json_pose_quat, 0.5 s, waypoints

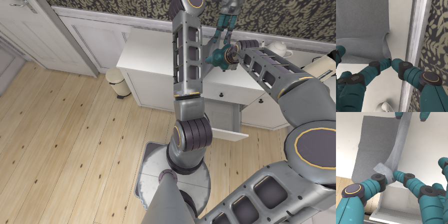R 139 742 1038, -12 56 -82, 98 18 -2, 0, tips 0 -13 233, 37 124 233, 0 13 236, -37 124 232. L 157 1058 1064, 0 18 -98, -4 98 18, 0, tips 0 13 232, 37 -124 232, 0 -14 236, -37 -124 232. Camera -39 65 1739, -7 36 -93, 98 19 0
{"right": {"position": [0.139, 0.742, 1.038], "rotation": [0.239, -0.613, -0.730, -0.185], "gripper": 0.000, "thumb": [0.000, -0.013, 0.233], "index": [0.037, 0.124, 0.233], "middle": [0.000, 0.013, 0.236], "ring": [-0.037, 0.124, 0.232]}, "left": {"position": [0.157, 1.058, 1.064], "rotation": [0.000, 0.020, -0.996, -0.088], "gripper": 0.000, "thumb": [0.000, 0.013, 0.232], "index": [0.037, -0.124, 0.232], "middle": [0.000, -0.014, 0.236], "ring": [-0.037, -0.124, 0.232]}}

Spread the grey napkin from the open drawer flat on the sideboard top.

{"right": {"position": [0.206, 0.745, 0.973], "rotation": [0.172, -0.655, -0.720, -0.153], "thumb": [0.000, 0.002, 0.226], "middle": [0.000, -0.011, 0.225]}, "left": {"position": [0.232, 1.059, 0.992], "rotation": [-0.001, 0.012, -0.998, -0.067], "thumb": [0.000, 0.000, 0.227], "middle": [0.000, 0.008, 0.227]}}
